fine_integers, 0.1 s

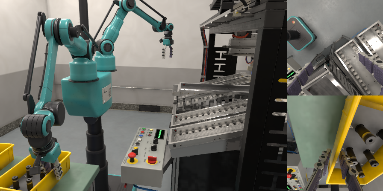R 134 -694 912, -12 38 -92, -99 2 14, 25. L 457 574 1222, 0 0 -100, 42 91 0, 116. Camera 573 -1308 1404, -16 95 -27, 99 17 1
13439,-69425,91169,-20154,21068,5458,2549,45696,57449,122225,6749,30652,-60,11600

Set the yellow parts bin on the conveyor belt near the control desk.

13486,-69389,91122,-20146,21062,5470,0,45705,57430,122229,6751,30652,-61,11600
